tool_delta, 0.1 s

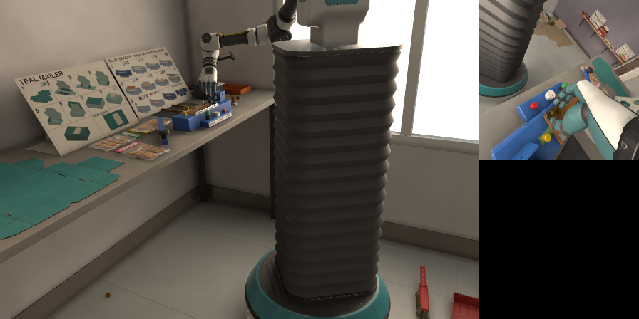R -133 410 1675, -1 100 -1, -7 -1 -100, 26, tips 15 26 124, 24 68 125, 6 67 125, -9 40 65, -21 39 60. Base. Camera 1277, -2 38 92, 100 5 0

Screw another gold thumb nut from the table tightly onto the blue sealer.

R499501500500501479494t500502500i500496500m500496500r500500500l500500500 B500500500
